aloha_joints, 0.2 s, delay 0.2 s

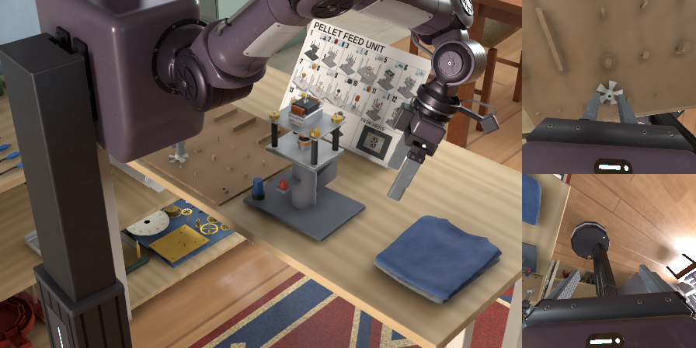R joints -1 135 -16 114 -77 52 152, 271 -438 1209, -36 17 -92, -73 -67 16, 110. L joints 66 62 -116 76 -42 -1 98, 400 437 805, 0 0 -100, -16 -99 0, 32. Torso joints 874. Base. Camera -554 -1133 1914, 52 66 -55, 78 -63 -1
[1.153, 1.075, -2.020, 1.335, -0.733, -0.018, 1.706, 0.29, -0.015, 2.363, -0.285, 1.985, -1.337, 0.905, 2.659, 1.00, 0.874, 0.000, 0.000, 0.000]

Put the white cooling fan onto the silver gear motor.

[1.110, 1.042, -2.018, 1.290, -0.692, -0.015, 1.706, 0.29, -0.014, 2.363, -0.286, 1.986, -1.337, 0.905, 2.659, 1.00, 0.874, 0.000, 0.000, 0.000]
